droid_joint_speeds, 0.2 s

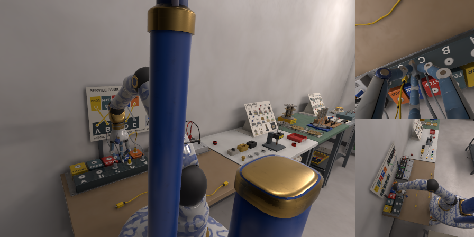R joints 0 37 2 87 -3 60 -33, 561 8 131, -7 -3 -100, 80 59 -7, 12, tips 0 -13 145, 13 6 147, -13 7 146. Torso joints 577. Base. Camera -272 291 611, 76 -57 -30, -58 -81 6

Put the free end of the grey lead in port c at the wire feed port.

[-0.68, 0.07, -0.37, -0.11, -0.19, -0.67, 1.41, 1.00, 0.000, 0.000, 0.000, 0.000, 0.000, 0.000, 0.000, 0.000, 0.000, 0.000, 0.000, 0.000, 0.00]
